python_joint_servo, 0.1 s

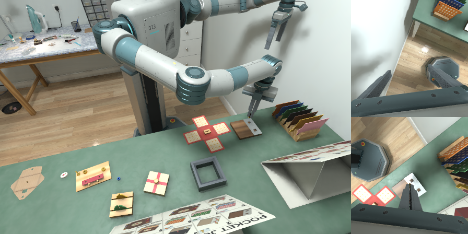R joints 84 -1 -93 76 -95 86 -27, 603 120 80, -1 -1 -100, 97 25 -1, 3. L joints 47 80 -26 110 91 -112 26, 453 552 243, 0 0 -100, 0 -100 0, 128. Torso joints 704. Base. Camera 804 -549 707, -52 46 -72, 70 71 -4
right.servo_j([1.460, -0.014, -1.626, 1.328, -1.662, 1.499, -0.472])
right.gripper.move(0.003)
left.servo_j([0.813, 1.398, -0.459, 1.925, 1.581, -1.949, 0.460])
left.gripper.move(0.128)
torso.move(0.704)
base.move(0.000, 0.000, 0.000)

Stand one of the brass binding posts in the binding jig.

right.servo_j([1.431, -0.038, -1.643, 1.284, -1.690, 1.466, -0.489])
right.gripper.move(0.000)
left.servo_j([0.813, 1.398, -0.459, 1.926, 1.582, -1.949, 0.461])
base.move(0.000, 0.000, 0.001)
